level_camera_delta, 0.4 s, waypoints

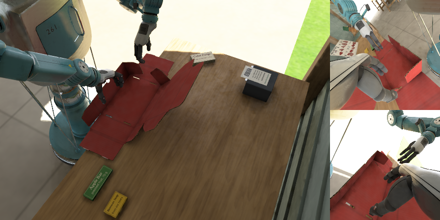R -210 780 643, 14 99 -7, 50 -1 86, 80, tips 15 0 125, 21 94 125, 4 94 125. L -87 759 834, 9 100 2, 40 -5 91, 57, tips 15 -12 124, 21 -82 125, 4 -84 125. Base. Camera 1689, 0 81 58, 100 0 0

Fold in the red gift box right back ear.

R498496361489509483501t500500500i500501500m500499500 L475541420494501503504t500502500i500498500m500500500 B500500500
